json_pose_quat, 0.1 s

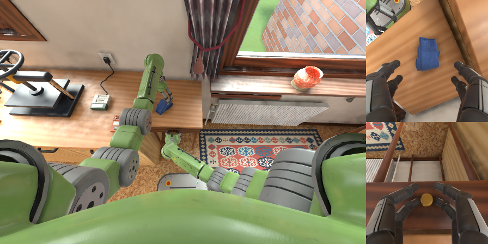R 451 58 654, 67 -3 -74, 4 100 0, 28, tips 18 -23 146, 18 21 147, -18 21 147, -18 -21 147. L 627 124 861, 0 0 -100, 60 80 0, 110, tips 18 63 147, 18 -63 147, -18 -62 147, -18 63 147. Base. Camera 97 -1 1543, 45 -1 -89, -2 -100 0
{"right": {"position": [0.451, 0.058, 0.654], "rotation": [0.360, 0.021, 0.933, -0.008], "gripper": 0.028, "thumb": [0.018, -0.023, 0.146], "index": [0.018, 0.021, 0.147], "middle": [-0.018, 0.021, 0.147], "ring": [-0.018, -0.021, 0.147]}, "left": {"position": [0.627, 0.124, 0.861], "rotation": [0.001, 0.317, 0.948, 0.000], "gripper": 0.110, "thumb": [0.018, 0.063, 0.147], "index": [0.018, -0.063, 0.147], "middle": [-0.018, -0.062, 0.147], "ring": [-0.018, 0.063, 0.147]}, "base": [0.000, 0.000, 0.000]}

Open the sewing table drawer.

{"right": {"gripper": 0.020, "thumb": [0.018, -0.019, 0.146], "index": [0.018, 0.016, 0.147], "middle": [-0.018, 0.016, 0.147], "ring": [-0.018, -0.016, 0.147]}, "left": {"gripper": 0.111, "index": [0.018, -0.064, 0.147], "middle": [-0.018, -0.063, 0.147], "ring": [-0.018, 0.064, 0.147]}}
